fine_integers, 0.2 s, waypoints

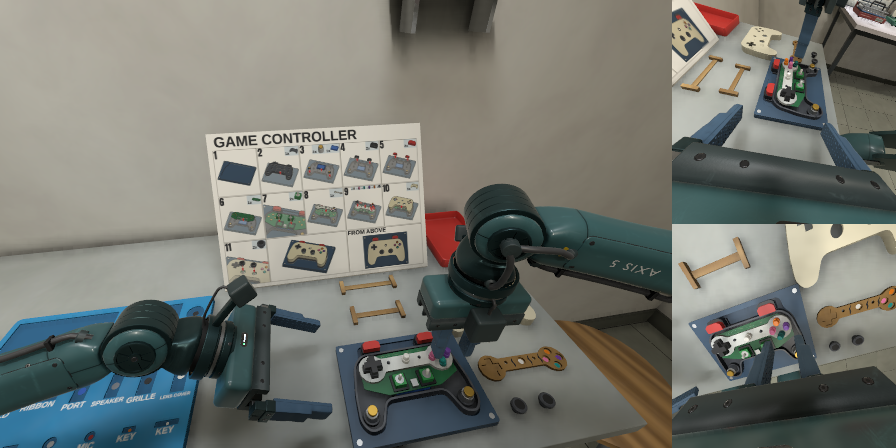R 354 -160 75, 0 0 -100, 8 -100 0, 30. L 337 29 63, 14 -85 -50, -99 -16 0, 110. Base. Head 0 36. Camera 117 0 451, 81 0 -58, 0 -100 0
35359,-16039,7533,-31384,-1191,-14,2961,33694,2863,6256,17333,-14713,9999,10973,0,0,0,-6,6198

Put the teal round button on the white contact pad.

35459,-16040,7733,-31389,-1054,-14,2961,33690,2862,6253,17333,-14713,9998,10973,14,7,-3,0,6195
